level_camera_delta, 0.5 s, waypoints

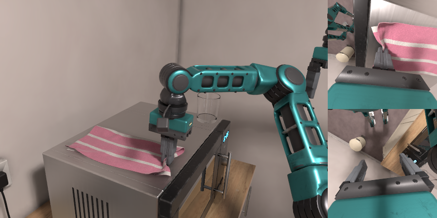R 457 204 695, 0 100 0, -95 0 -30, 94. L 20 353 569, -5 100 2, -90 -5 42, 3. Camera 656, 1 36 93, 100 -3 0

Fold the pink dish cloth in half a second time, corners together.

R499500500 L489465505502500502497
